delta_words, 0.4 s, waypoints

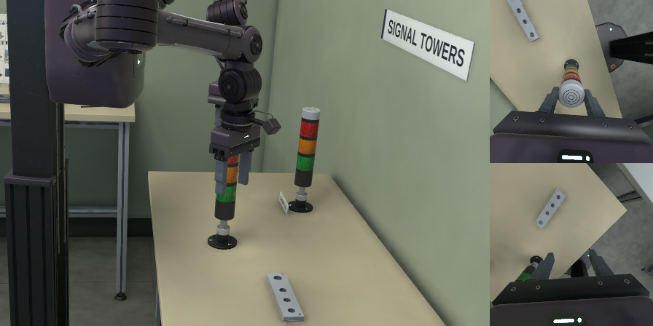R 15 508 1268, 0 100 0, -57 0 -82, 68. L 5 486 1533, 0 100 0, -94 0 34, 49. Base. Camera 1538, 3 34 94, 100 -8 0

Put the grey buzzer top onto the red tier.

R right 0 L down 3 cw 49 close 10
